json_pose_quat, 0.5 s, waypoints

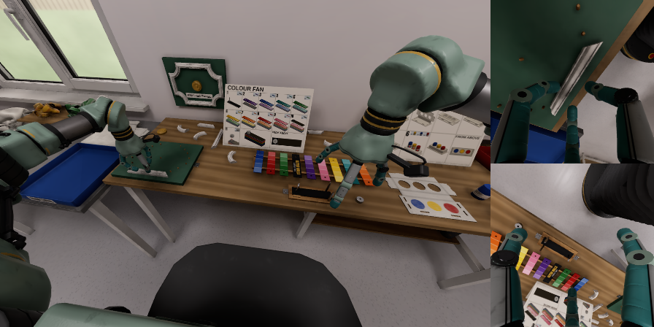R 400 -199 232, 0 0 -100, -4 100 0, 142, tips 0 -82 147, 71 41 147, -71 41 147. L 524 483 68, 0 0 -100, -54 -84 0, 45, tips 0 31 147, 26 -15 146, -26 -15 146. Base. Head 7 44. Camera 107 11 545, 71 9 -70, 12 -99 0
{"right": {"position": [0.400, -0.199, 0.232], "rotation": [0.002, 0.020, -1.000, 0.000], "gripper": 0.142, "thumb": [0.000, -0.082, 0.147], "index": [0.071, 0.041, 0.147], "middle": [-0.071, 0.041, 0.147]}, "left": {"position": [0.524, 0.483, 0.068], "rotation": [0.000, 0.960, -0.279, 0.002], "gripper": 0.045, "thumb": [0.000, 0.031, 0.147], "index": [0.026, -0.015, 0.146], "middle": [-0.026, -0.015, 0.146]}, "base": [0.000, 0.000, 0.000], "head": [0.125, 0.769]}

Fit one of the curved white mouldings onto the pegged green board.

{"left": {"position": [0.524, 0.482, 0.071], "rotation": [0.001, 0.960, -0.279, 0.001], "thumb": [0.000, 0.031, 0.146], "middle": [-0.027, -0.015, 0.146]}, "base": [0.000, 0.000, 0.002]}
